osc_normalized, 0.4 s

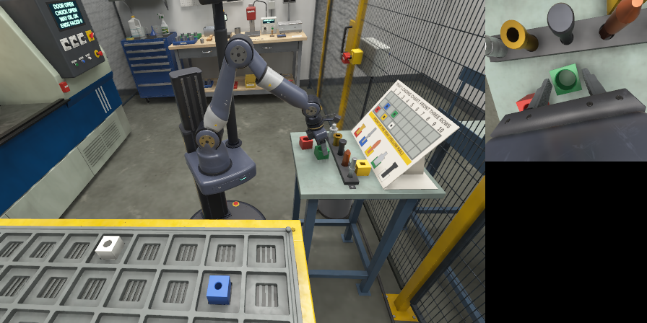R 293 435 49, 10 32 -94, 94 -35 -1, 63. Base. Camera 945 -230 678, -73 31 -61, 44 89 -8

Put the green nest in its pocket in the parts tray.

[-0.003, -0.005, -0.106, 0.000, 0.000, 0.000, -0.14, 0.000, 0.000, 0.000]
